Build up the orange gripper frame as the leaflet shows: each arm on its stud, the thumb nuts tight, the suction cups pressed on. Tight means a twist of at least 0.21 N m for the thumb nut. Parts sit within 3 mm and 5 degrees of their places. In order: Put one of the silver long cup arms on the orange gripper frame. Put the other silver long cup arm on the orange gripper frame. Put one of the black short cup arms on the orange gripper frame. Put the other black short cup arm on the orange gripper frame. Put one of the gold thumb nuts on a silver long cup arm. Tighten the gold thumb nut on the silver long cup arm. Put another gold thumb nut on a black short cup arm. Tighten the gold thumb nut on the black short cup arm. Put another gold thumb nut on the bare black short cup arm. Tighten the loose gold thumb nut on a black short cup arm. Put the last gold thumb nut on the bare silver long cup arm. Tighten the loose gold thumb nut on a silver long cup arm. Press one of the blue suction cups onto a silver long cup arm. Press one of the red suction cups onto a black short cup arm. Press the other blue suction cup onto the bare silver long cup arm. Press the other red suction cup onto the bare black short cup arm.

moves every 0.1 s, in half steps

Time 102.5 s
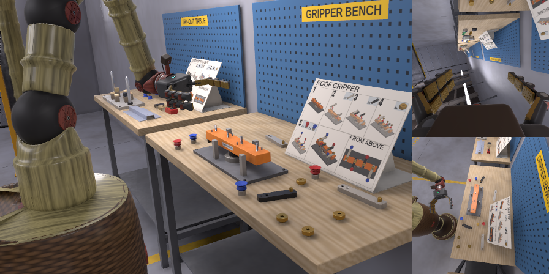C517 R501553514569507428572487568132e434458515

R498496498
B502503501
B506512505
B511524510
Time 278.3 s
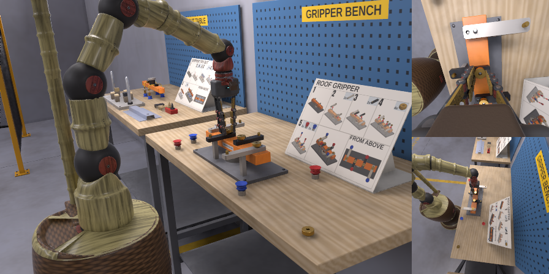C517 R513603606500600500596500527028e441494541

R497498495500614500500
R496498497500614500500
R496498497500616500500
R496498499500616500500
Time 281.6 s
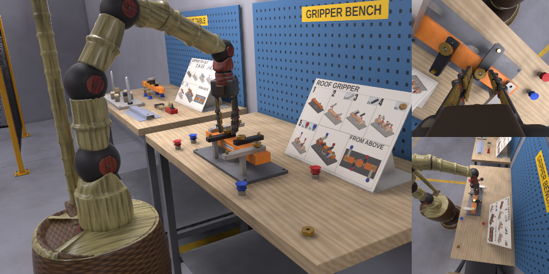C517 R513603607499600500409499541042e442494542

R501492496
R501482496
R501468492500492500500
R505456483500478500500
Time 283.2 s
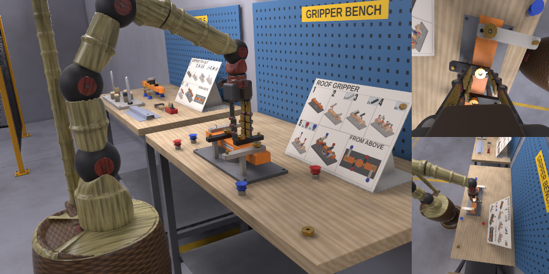C517 R523603585500600500423500436042e441493533

hold
R498498498
hold
hold
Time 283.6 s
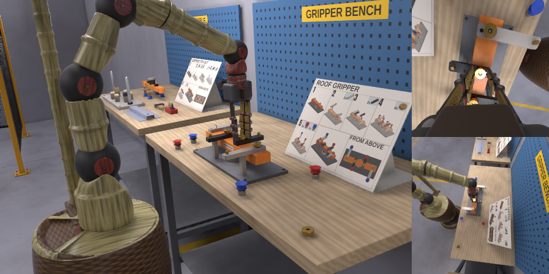C517 R523603585500600500423500436030e442493534

hold
hold
hold
hold
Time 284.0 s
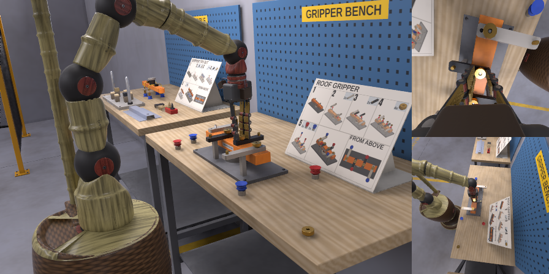C517 R523603585500600500423500436028e441493534

hold
hold
R500496498502538500500
R500496498502576500500
R500496498500590500500
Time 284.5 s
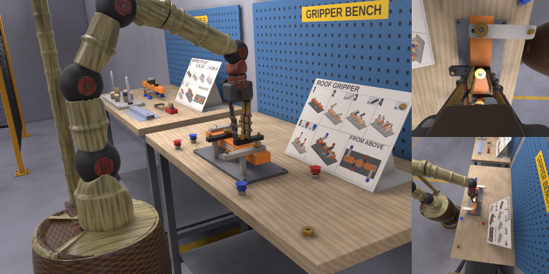C517 R523603585499600501409500459029e442493534

R500496498500588500500
R500496502500560500500
R500496500500528500500
hold
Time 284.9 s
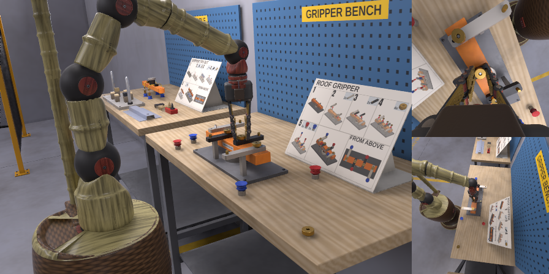C517 R523603585499600500400499502028e442493534

R498496498502506500500
hold
R498496498500502500500
hold
R498496498500502500514
hold
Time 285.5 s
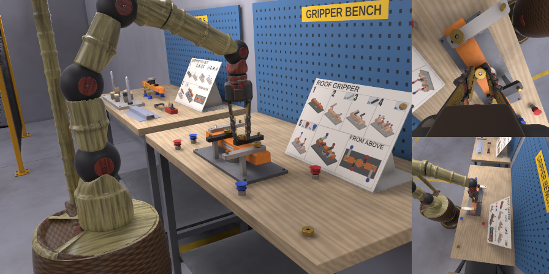C517 R523603585499600500400499504028e442493534

hold
hold
hold
R501498496
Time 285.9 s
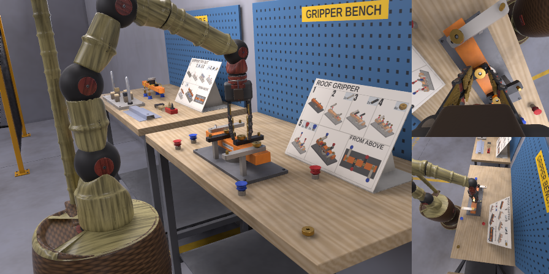C517 R523603585499600500400499504042e442493534

R501496496
R499488496
R499478496500498500500
R502466490500488500500
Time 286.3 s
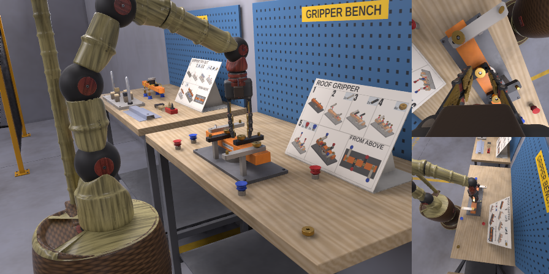C517 R523601585499600500400499504042e441493533

R507456483500472500500
R514460464500444500500
R521474447500416500500
R525488439500404500500
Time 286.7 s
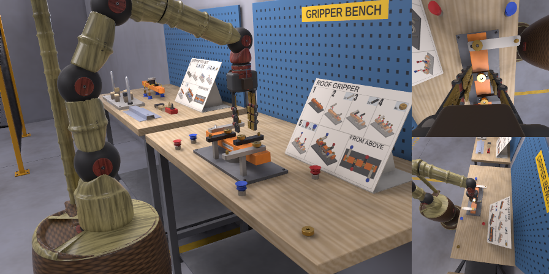C517 R527593576500600500411500455042e440491530

R525494439500404500500
R522502443500406500500
R519508449500412500500
R516520456498430500500
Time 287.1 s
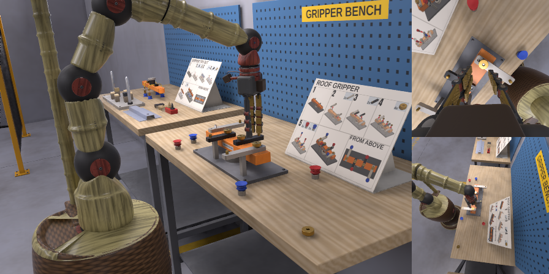C517 R532595565499600501458501409042e441491528

R512528468498450498500
R505530483498472498500
R501526494
R498518498
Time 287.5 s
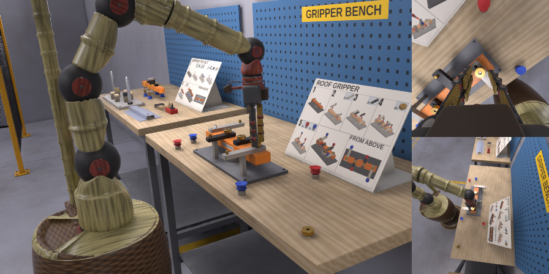C517 R533602562500600500475500403042e443492528

R498510498500500500472
R498502498
hold
hold
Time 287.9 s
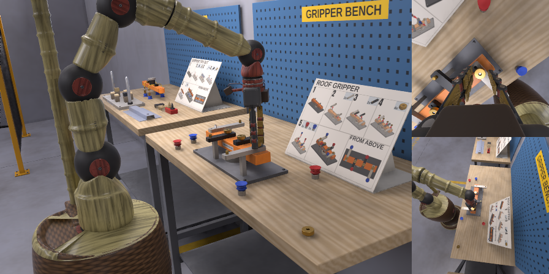C517 R533603562500600500475500403041e444493528

hold
hold
hold
hold
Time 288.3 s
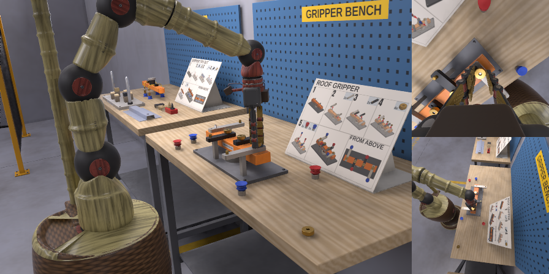C517 R533603562500600500475500403028e444493528

hold
hold
R498498498500538500500
R498498500500576500500
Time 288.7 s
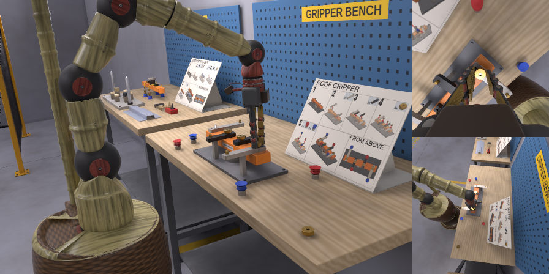C517 R533603562500600500457500410029e444493528

R498498500500590500500
R500496498500588500500
R498496500502560500500
R498496500502528500500
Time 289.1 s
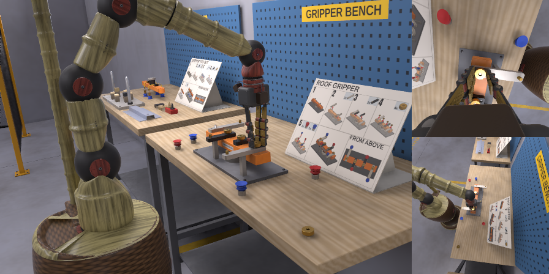C517 R534603562500600500418500442028e444493528

R498496500500512500500
hold
hold
R498496498500502500514
hold
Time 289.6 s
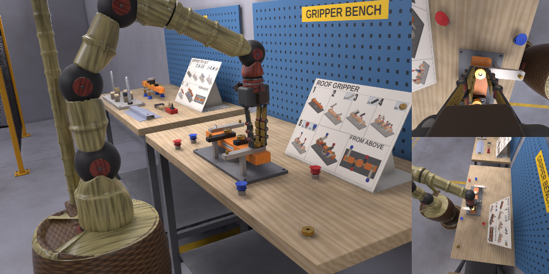C517 R534603562500600500417500444028e444493528

hold
hold
hold
hold
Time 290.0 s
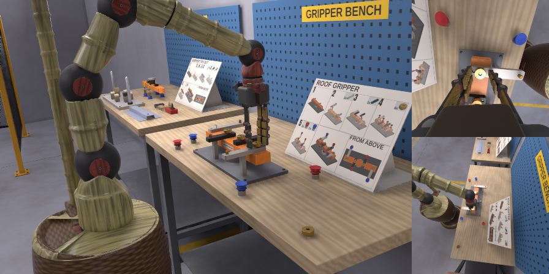C517 R533603562500600500417500445042e444493528

R498496500
R498482498
R499466492502500498500
R508464457504498490500
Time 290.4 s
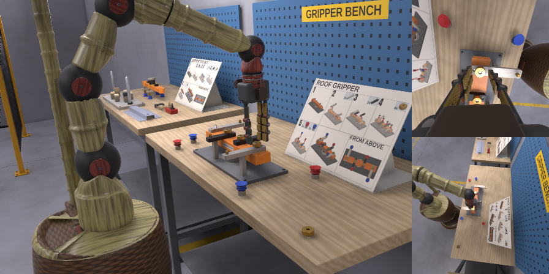C517 R534600562500600501417500445042e442492527

R516476418506494479500
R521492392507490463500
R523504380502486452500
R524512376494482454500
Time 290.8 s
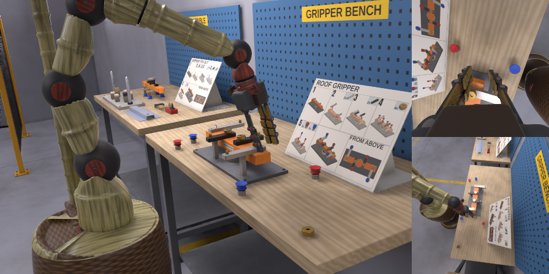C517 R538598541525597506424523440042e427490520

R526516377486480465500
R526520377481478480500
R524524374477476494500
R524526374474476499500
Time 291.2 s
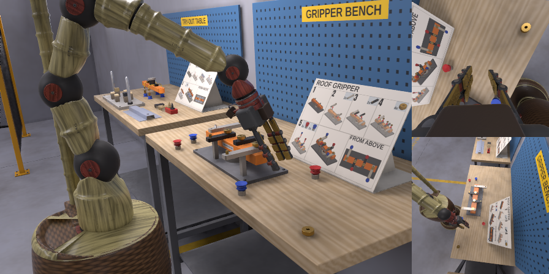C517 R544603511539592500441525423042e424491518

R522526376475476502500
R518528375479476515500
R517530377485476530500
R518532385495480542500
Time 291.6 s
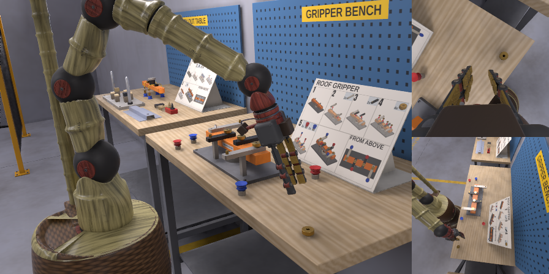C517 R549610485526596496455508411042e439493512

R517532393502482547500
R512528409503486539500
R508524428504490525500
R502514452502494513500
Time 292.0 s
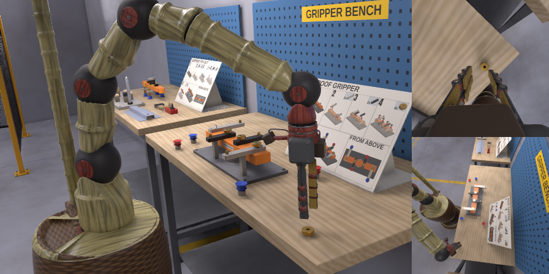C517 R552616466501600502462502407042e461500500

R501508472499498506500
R500504488
hold
hold
hold
